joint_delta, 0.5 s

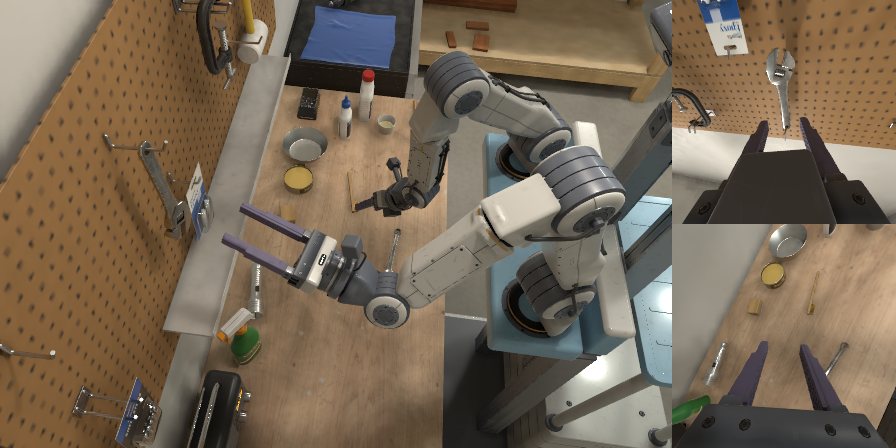R joints -29 44 139 -119 35 42, 626 -133 226, 45 -33 -83, -87 -36 -32, 46. L joints 24 12 124 142 72 26, 810 269 709, 93 -22 29, 23 97 0, 46. Torso joints 992. Camera 633 657 1341, 5 -54 -84, -99 -13 2

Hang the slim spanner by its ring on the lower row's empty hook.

R579715411289377807500 L500500500500501500500
